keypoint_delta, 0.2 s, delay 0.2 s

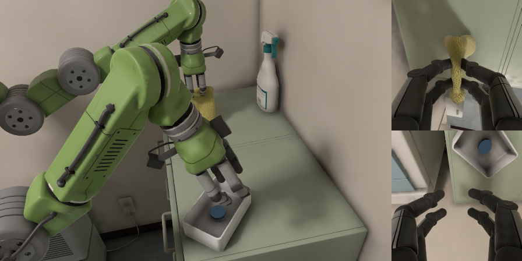R 19 393 368, 42 91 5, -12 0 99, 37, tips 18 -26 147, 18 26 147, -18 26 146, -18 -26 147. L -52 449 815, -3 99 16, 15 17 -97, 3, tips 19 9 145, 18 -11 146, -18 -8 146, -18 10 146. Camera 556, -7 59 80, 99 11 0

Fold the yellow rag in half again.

R500500500500500501500500501t500500500i500501500m500500500r500500500 L502515486501499498503501490t499473483i500539473m500538473r500461473
